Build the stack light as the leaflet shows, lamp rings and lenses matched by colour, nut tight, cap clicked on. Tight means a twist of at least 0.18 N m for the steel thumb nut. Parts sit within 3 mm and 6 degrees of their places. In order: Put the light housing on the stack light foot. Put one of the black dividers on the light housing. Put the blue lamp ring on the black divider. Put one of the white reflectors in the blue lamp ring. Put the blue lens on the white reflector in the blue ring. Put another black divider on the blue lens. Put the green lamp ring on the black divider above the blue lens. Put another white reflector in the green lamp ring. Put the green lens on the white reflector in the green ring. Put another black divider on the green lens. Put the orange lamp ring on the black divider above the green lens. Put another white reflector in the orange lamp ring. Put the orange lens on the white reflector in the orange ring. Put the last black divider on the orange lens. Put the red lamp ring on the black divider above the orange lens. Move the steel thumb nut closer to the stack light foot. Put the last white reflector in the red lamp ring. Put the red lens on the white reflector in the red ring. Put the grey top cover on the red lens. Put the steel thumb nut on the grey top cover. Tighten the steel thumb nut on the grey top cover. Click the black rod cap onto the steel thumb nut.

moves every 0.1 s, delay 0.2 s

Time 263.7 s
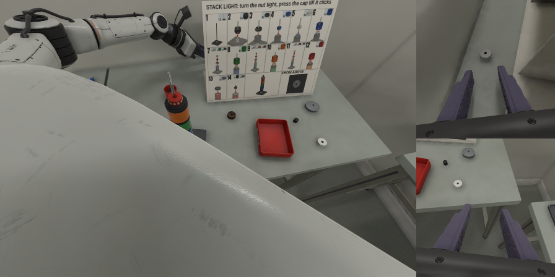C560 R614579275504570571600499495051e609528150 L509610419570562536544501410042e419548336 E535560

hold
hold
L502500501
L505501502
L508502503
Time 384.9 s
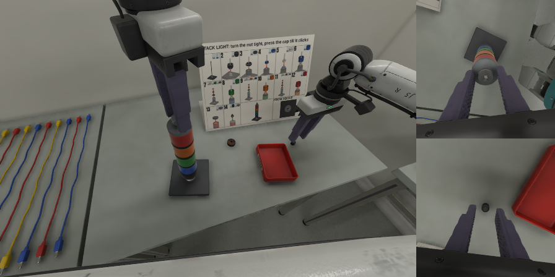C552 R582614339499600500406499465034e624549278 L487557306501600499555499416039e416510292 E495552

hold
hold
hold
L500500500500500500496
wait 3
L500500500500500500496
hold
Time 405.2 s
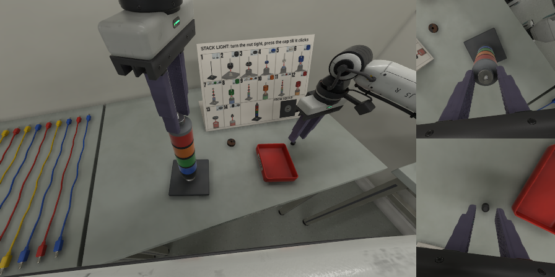C552 R582614339499600500406499465034e624549278 L487558306501600500483500401039e416514293 E495552

L500500500500470500500
L500500500500470500500
L500499500500470500500
L500500500500476500500
L500500499499489500500
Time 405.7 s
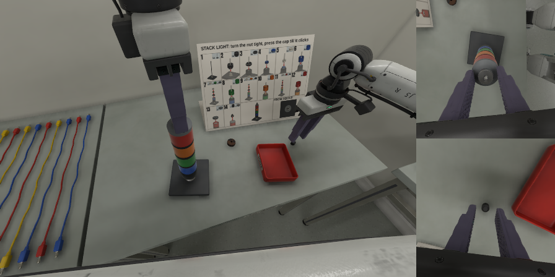C552 R582614339499600500406499465034e624549278 L487558306501600500540499408039e415511292 E495552

hold
L500500500500500500500
hold
hold
hold
hold
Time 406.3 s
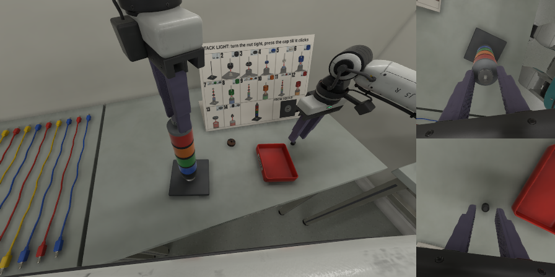C552 R582614339499600500406499465034e624549278 L487558306501600500554499416039e415510292 E495552

L500500500500500500496
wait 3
L500500500500500500496
hold
L500500500500500500496
hold
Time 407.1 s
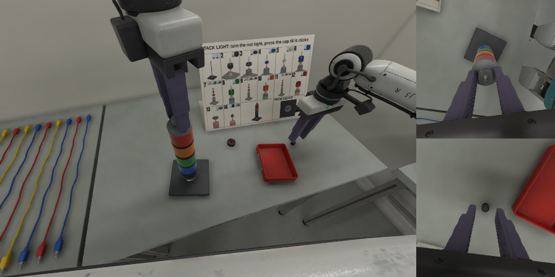C552 R582614339499600500406499465034e624549278 L487558306501600500554499416031e415510292 E495552

L500500500500500500496
hold
L500500500500500500496
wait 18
L500500500500508500500
L500500500500523500500
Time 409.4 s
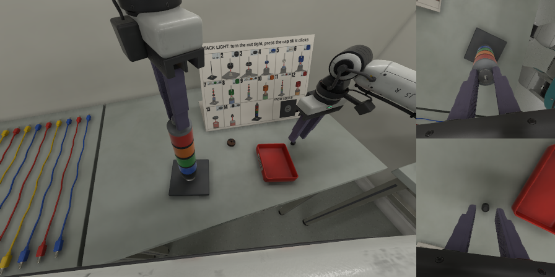C552 R582614339499600500406499465034e624549278 L487558306501600500554499416025e415510292 E495552

L500500500500534500500
L500500500500538500500
L500500500500539499500
L500500500501539499500
L500500500501539500500
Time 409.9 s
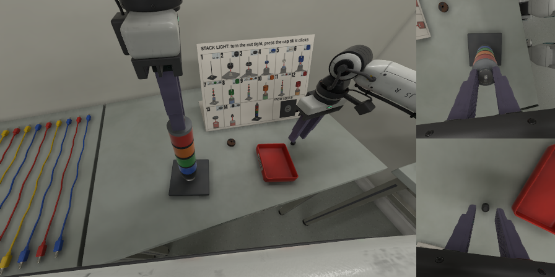C552 R582614339499600500406499465034e624549278 L487558306501600499497499400025e417515294 E495552

L500500500500539500500
L500500500500538500500
L500500500500538499500
L500500500500539499500
L500500500501539499500
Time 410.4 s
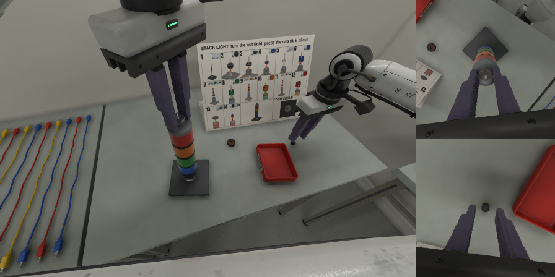C552 R582614339499600500406499465034e624549278 L487558306501600499435500424025e418519295 E495552

L500500500501539500500
L500500500501539500500
L500500500500539499500
L500500500500539499500
L500500500500538499500
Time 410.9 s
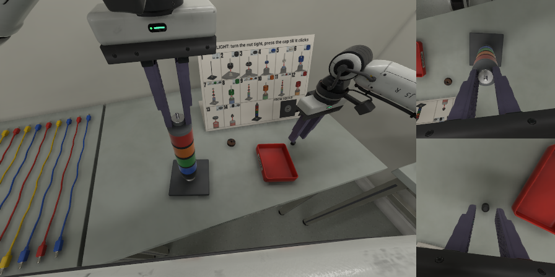C552 R582615339499600500406499465034e624549278 L487558306501600498400500496025e421524297 E495552

L500500500500538499500
L500500500501539499500
L500500500501539499500
L500500500500539500500
L500500500500531500500
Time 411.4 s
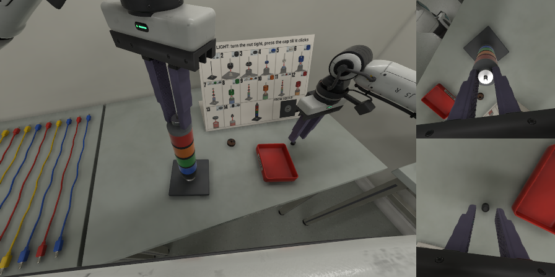C552 R582614339499600500406499465034e624549278 L487558306501600499424501565025e421524297 E495552

L500500500500515500500
L500500500500504500500
hold
hold
L500500500500500500515
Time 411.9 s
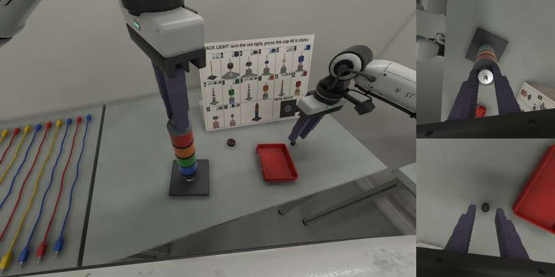C552 R582614339499600500406499465034e624549278 L487558306500600499446501584025e421523297 E495552

L500500500500500500514
hold
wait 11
L500500500500494500500
L500500500500482500500
L500500500500473500500
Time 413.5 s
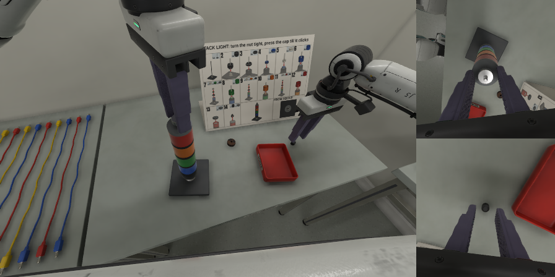C552 R582614339499600500406499465034e624549278 L487558306500600499445501583039e421523297 E495552

L500500500500470500500
L500500500500470500500
L500500500499470500500
L500500500499470500500
L500500500500470501500
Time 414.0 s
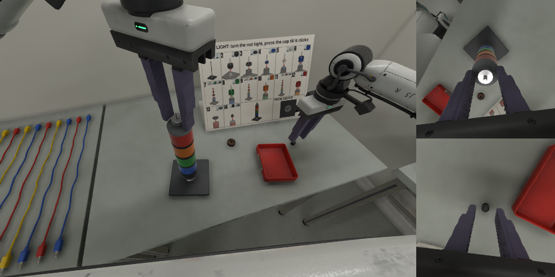C552 R582614339499600500406499465034e624549278 L487558306501600499410501544039e419522296 E495552

L501500499500470501500
L501500499500470500500
L500500500500470500500
L499500501500471500500
L500499501500470500500
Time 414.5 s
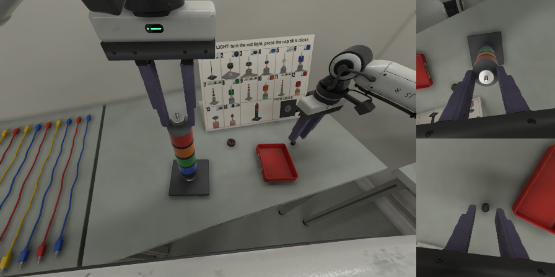C552 R582615339499600500406499465034e624549278 L487558306501600499401500488039e419519295 E495552

L500500500500470500500
L500500500499470500500
L500500500499470500500
L500500500500470500500
L500500499500470500500
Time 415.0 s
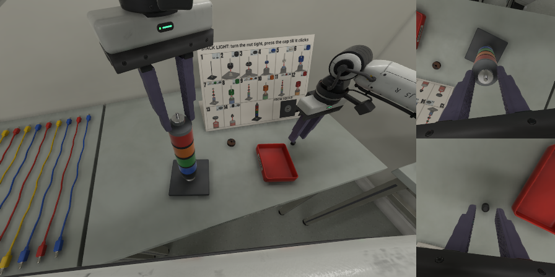C552 R582614339499600500406499465034e624549278 L487558306501600498424500435039e417517294 E495552

L500500499500470501500
L500500500500470501500
L501500501500471500500
L500500501499470500500
L500500500499470500500
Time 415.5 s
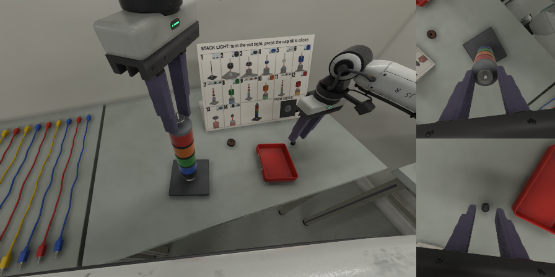C552 R582615339499600500406499465034e624549278 L487558306501600499466500406039e417515294 E495552

L500500500500470500500
L500500500500470500500
L500500500500470500500
L500500500500470500500
L500500500500476500500
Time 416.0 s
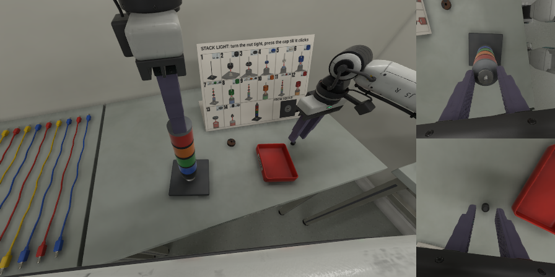C552 R582614339499600500406499465034e624549278 L487558306502600499529499404039e416511292 E495552

L500500500499489500500
hold
L500500500500500500500
hold
hold
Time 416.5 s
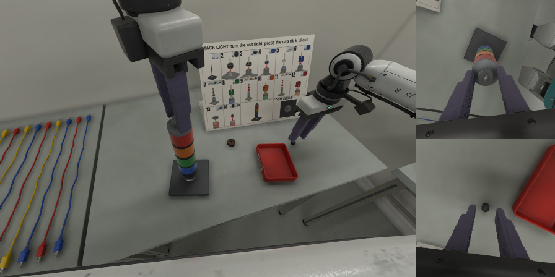C552 R582615339499600500406499465034e624549278 L487558306501600499554499416039e415510292 E495552

hold
hold
L500500499500500500496
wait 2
L500500500500500500496
hold
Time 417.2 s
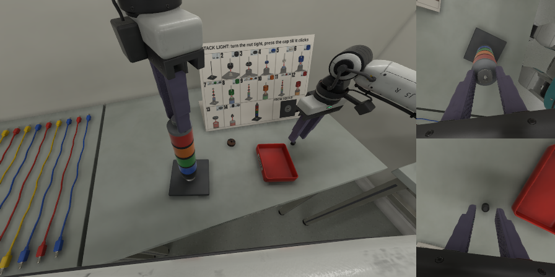C552 R582614339499600500406499465034e624549278 L487558305501600500554499416035e415510292 E495552

L500500500500500500496
hold
L500500500500500500496
hold
L500500500500500500496
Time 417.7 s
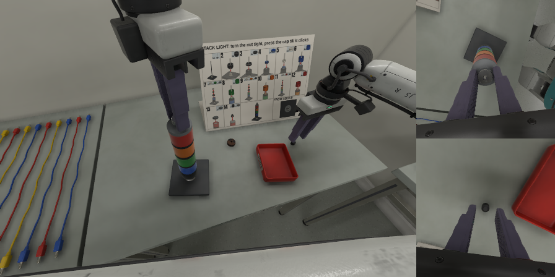C552 R582614339499600500406499465034e624549278 L487558306501600500555499416025e415510291 E495552

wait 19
L500500500500508500500
L500500500500523500500
L500500500500535500500
L500500500500534500500
L500500500500523500500
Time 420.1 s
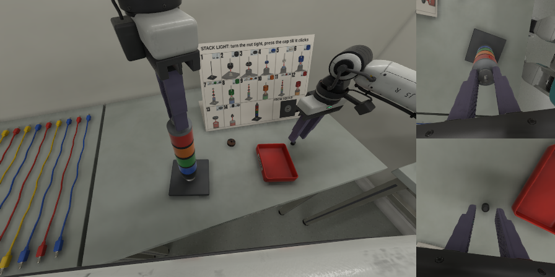C552 R582614339499600500406499465034e624549278 L487558306501600500533499406025e416513293 E495552

L500500500500488500500
hold
hold
hold
hold
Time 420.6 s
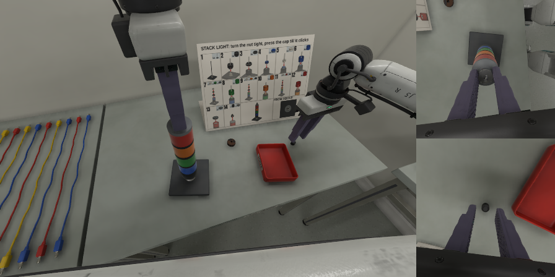C552 R582614339499600500406499465034e624549278 L487558306501600499525499403025e416513293 E495552

L500500500500500500515
L500500500500500500514
hold
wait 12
L500500500500499500500
hold
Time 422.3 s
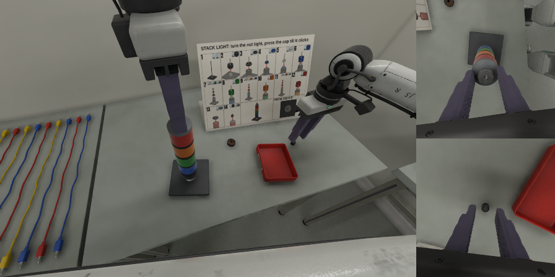C552 R582614339499600500406499465034e624549278 L487558306501600499525499403039e416513293 E495552

L500500500500499500500
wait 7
L500500500500500500496
hold
hold
hold
hold
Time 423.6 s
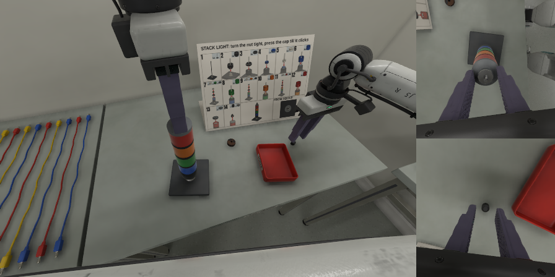C552 R582614339499600500406499465034e624549278 L487558306501600499526499403039e416513293 E495552

L500500500500500500496
hold
L500500500500500500496
hold
L500500500500500500496
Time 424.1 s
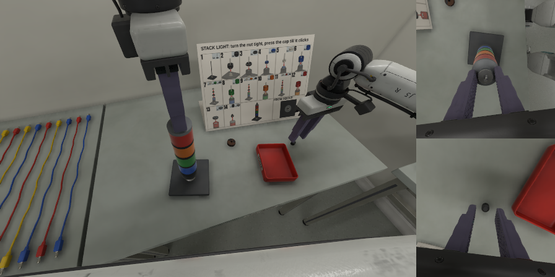C552 R582614339499600500406499465034e624549278 L487558306501600499526499403027e416513293 E495552

hold
L500500500500500500496
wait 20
L500500500500502500500
L500500500500506500500
L500500500500510500500
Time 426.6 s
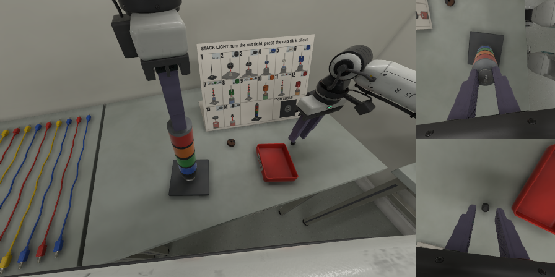C552 R582614339499600500406499465034e624549278 L487558306501600499525499403025e416513293 E495552

L500500500500498500500
hold
hold
hold
hold
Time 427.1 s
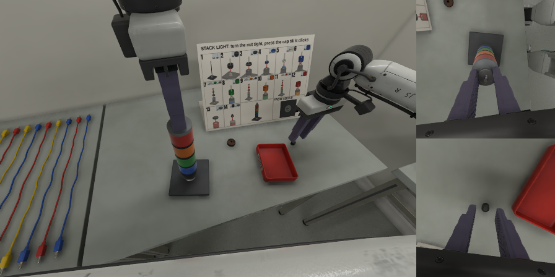C552 R582614339499600500406499465034e624549278 L487558306501600499524499403025e416514293 E495552

L500500500500500500514
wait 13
L500500500500500500461
hold
hold
hold
hold
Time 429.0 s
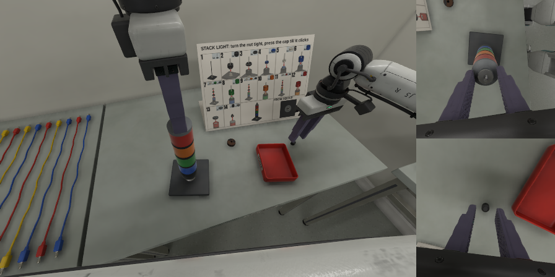C552 R582614339499600500406499465034e624549278 L487558306501600499524499403038e416514293 E495552

hold
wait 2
L500500500500502500500e499496499
L500500500500504500500e498494497
L500500500500505500500e498494497
L500500500500505500500e499494497
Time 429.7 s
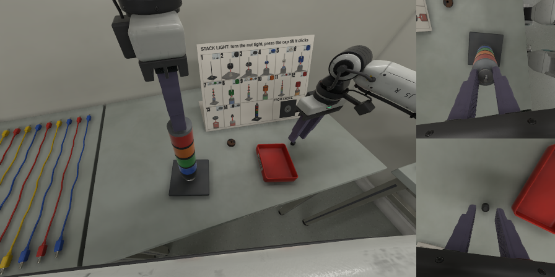C552 R582615339499600500406499465034e624549278 L487558306501600499521499402024e416512292 E495552

L500500500500504500500e499493497
L500500500500504500500e499494497
L500500500500505500500e499494498
L500500500500505500500e499494498
L500500500500505500500
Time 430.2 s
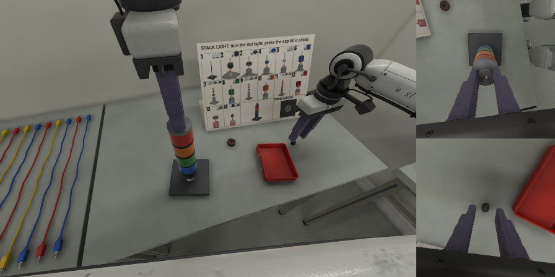C552 R582614339499600500406499465034e624548278 L487558306501600499513499401024e415509291 E495552

L500500500500505500500
L500500500500505500500
L500500500500505500500
L500500500500505500500
L500500500500505500500
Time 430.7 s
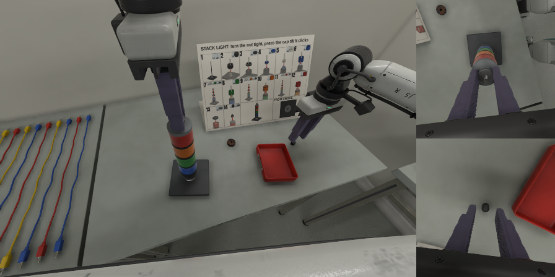C552 R582615339499600500406499465034e624549278 L487558306501600499504499400024e415509291 E495552

L500500500500505500500e499497498
L500500500500505500500e499494497
L500500500500505500500e499494497
L500500500500505500500e498494497
L500500500500505500500
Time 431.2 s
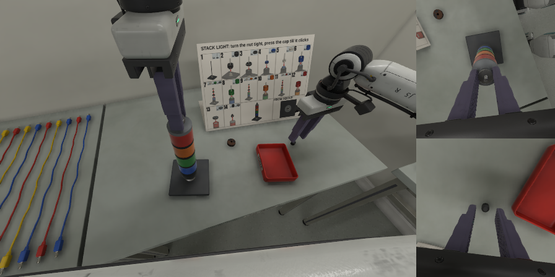C552 R582614339499600500406499465034e624549278 L487558306501600499495499400024e415507290 E495552

L500500500500505500500
L500500500500505500500
L500500500500505500500
L500500500501505500500
L500500500501505500500
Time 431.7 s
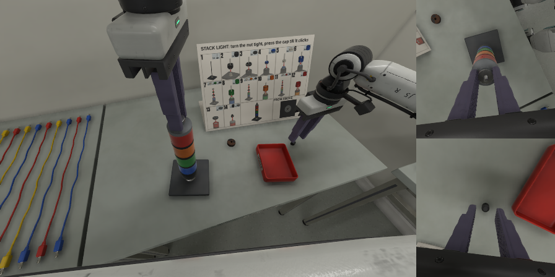C552 R582615339499600500406499465034e624549278 L487558306501600499486499401024e415506290 E495552

L500500500500505500500
L500500500500505500500
L500500500500505500500
L500500500500505500500
L500500500500505500500
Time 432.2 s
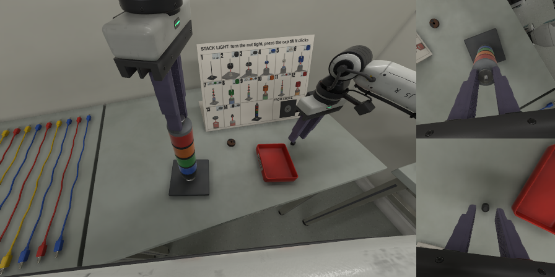C552 R582615339499600500406499465034e624549278 L487558306501600500478500403024e415507290 E495552

L500500500500505500500
L500500500500505500500
L500500500500505500500
L500500500500505499500
L500500500500505499500
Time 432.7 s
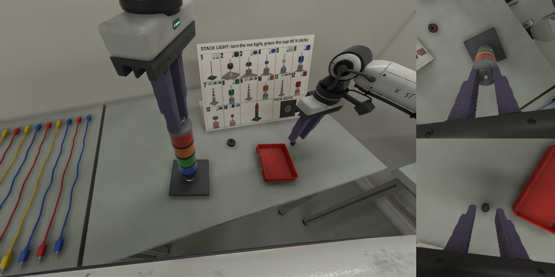C552 R582615339499600500406499465034e624549278 L487558306501600499470500405024e415508291 E495552

L500500500500505500500
L500500500500505500500
L500500500500505500500
L500500500500505500500
L500500500500505500500
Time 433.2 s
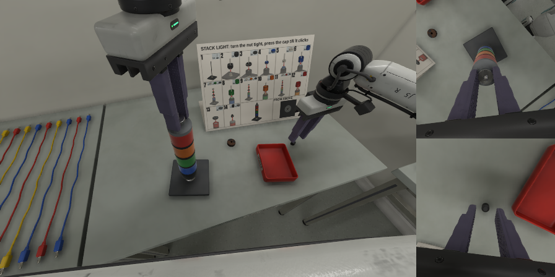C552 R582615339499600500406499465034e624549278 L487558306501600499462500408024e415509291 E495552

L500500500500505500500
L500500500500506500500e500496498
L500500500500506500500e499492496
L500500500500505500500e499493497
L500500500500505500500e499494497
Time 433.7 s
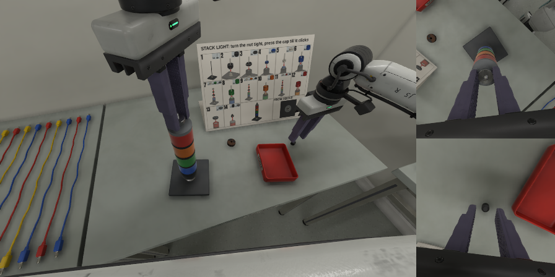C552 R582614339499600500406499465034e624549278 L487558306501600499453500412024e415507290 E495552

L500500500501505500500
L500500500501505500500
L500500500500505500500
L500500500500505500500
L500500500500506500500
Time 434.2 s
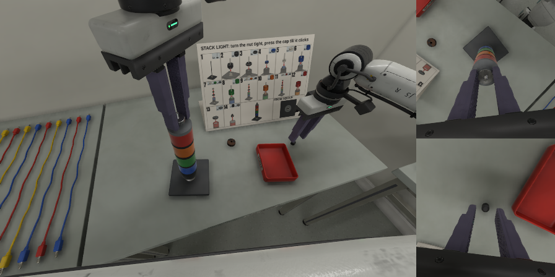C552 R582614339499600500406499465034e624548278 L487558306501600500447500415024e415506289 E495552

L500500500500506500500
L500500500500505500500
L500500500500499500500
hold
hold
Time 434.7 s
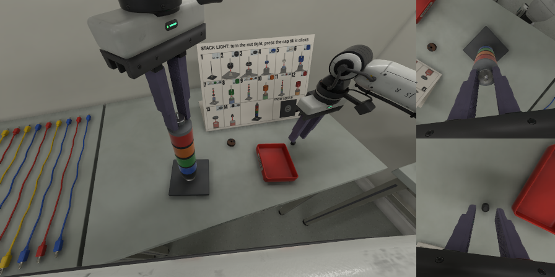C552 R582614339499600500406499465034e624549278 L487558306501600499441500419024e415506290 E495552

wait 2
L500500500500501500500
L500500500500503500500
L500500500500505500500
L500500500500506500500
L500500500500506500500
L500500500500506500500
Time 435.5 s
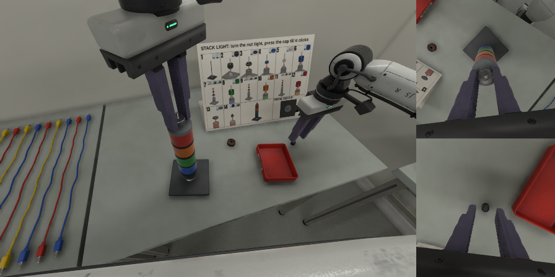C552 R582614339499600500406499465034e624549278 L487558306501600499439500421024e415507290 E495552

hold
L500500500500503500500
hold
L500500500500502500500
L500500500500503500500
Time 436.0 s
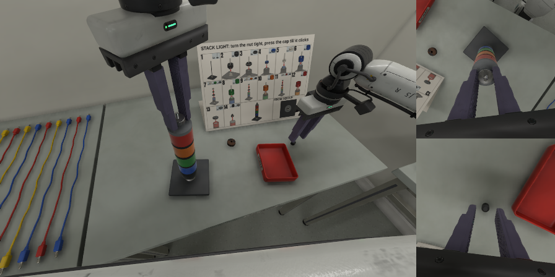C552 R582614339499600500406499465034e624549278 L487558306501600499434500425024e415507290 E495552

hold
hold
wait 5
L500500500500501500524
hold
hold
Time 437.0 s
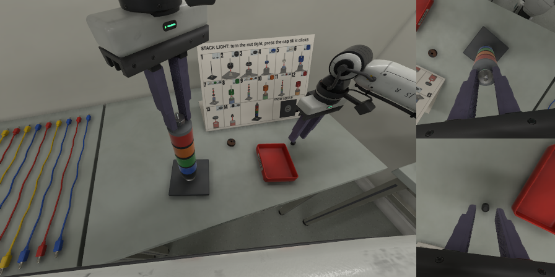C552 R582614339499600500406499465034e624549278 L487558306501600499432500427024e415508290 E495552

hold
hold
hold
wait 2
R500501500e500496500 L500494500500499500500e499494500
R500503500 L500488500500498500500e500489498
